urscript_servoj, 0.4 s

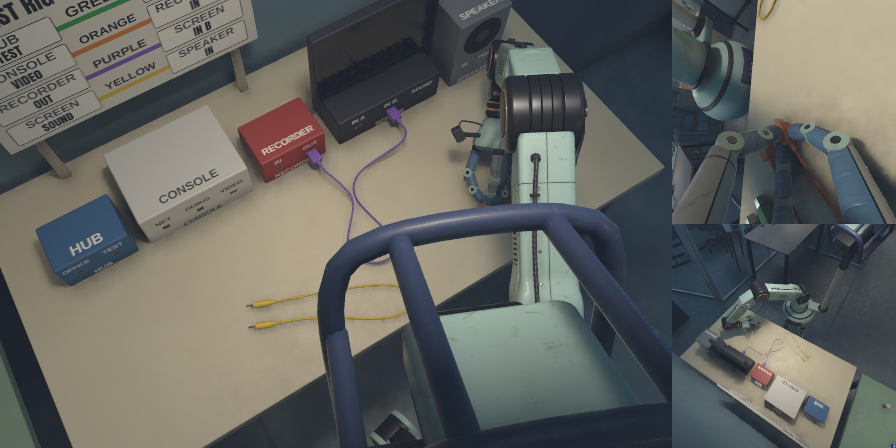R joints 44 50 79 9 97 0, 269 -268 20, -51 60 -61, 40 -47 -79, 10, tips 0 -12 146, 12 6 146, -12 6 146. Torso joints 230. Base. Camera 11 304 1113, 34 -26 -90, -65 -76 -2
servoj([0.7670, 0.8684, 1.3813, 0.1545, 1.6856, -0.0068])
rq_move(236)
set_thumb([0.000, -0.012, 0.146])
set_index([0.012, 0.006, 0.146])
set_middle([-0.012, 0.006, 0.146])
set_torso([0.230])
set_base([0.000, 0.000, 0.0000])

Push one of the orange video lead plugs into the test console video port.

servoj([0.7700, 0.8386, 1.3864, 0.1527, 1.7097, -0.0055])
rq_move(255)
set_thumb([0.000, -0.005, 0.142])
set_index([0.001, 0.000, 0.140])
set_middle([-0.001, 0.001, 0.140])
